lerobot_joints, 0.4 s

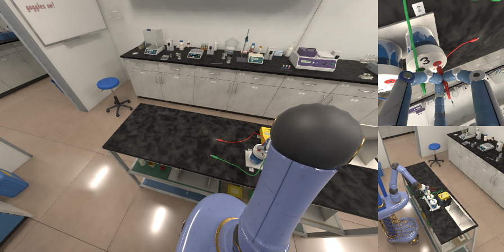R joints -30 18 -67 133 79 47 -141, 476 -104 144, 57 22 -79, 51 66 55, 4, tips 0 -6 129, 10 6 133, -11 3 133. Torso joints 530. Base. Head 15 47. Camera 17 172 704, 66 18 -73, 26 -97 0
{"j1.pos": -29.9, "j2.pos": 17.6, "j3.pos": -66.6, "j4.pos": 132.7, "j5.pos": 78.8, "j6.pos": 46.8, "j7.pos": -141.2, "grip.pos": 3, "thumb_x.pos": 0.0, "thumb_y.pos": -6.3, "thumb_z.pos": 129.5, "index_x.pos": 10.5, "index_y.pos": 6.4, "index_z.pos": 133.1, "middle_x.pos": -11.4, "middle_y.pos": 2.7, "middle_z.pos": 132.8, "t1.pos": 530.1, "forward.pos": 0.0, "left.pos": 0.0, "turn_left.pos": 0.0, "pan.pos": 14.9, "tilt.pos": 47.0}

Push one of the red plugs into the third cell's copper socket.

{"j1.pos": -36.0, "j2.pos": 21.6, "j3.pos": -70.2, "j4.pos": 125.8, "j5.pos": 63.3, "j6.pos": 47.2, "j7.pos": -122.4, "grip.pos": 0, "thumb_x.pos": 0.0, "thumb_y.pos": 0.2, "thumb_z.pos": 125.0, "index_x.pos": -6.6, "index_y.pos": -3.6, "index_z.pos": 119.1, "middle_x.pos": 6.6, "middle_y.pos": -3.4, "middle_z.pos": 118.8, "t1.pos": 530.0, "forward.pos": 0.0, "left.pos": 0.0, "turn_left.pos": 0.0, "pan.pos": 14.8, "tilt.pos": 47.0}
